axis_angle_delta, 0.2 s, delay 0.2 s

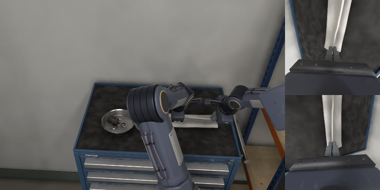R 491 38 66, 42 20 -88, 90 6 44, 2. L 498 207 65, 44 3 -90, -90 -6 -44, 3. Camera -370 301 891, 77 4 -64, 6 -100 1

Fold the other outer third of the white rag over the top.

right position: -1.3 0.0 -3.2; rotation: 0.05 -1.00 -0.03 1.7; gripper: 0.0
left position: -1.4 0.0 -3.1; rotation: -0.05 -1.00 -0.04 1.7; gripper: 0.0
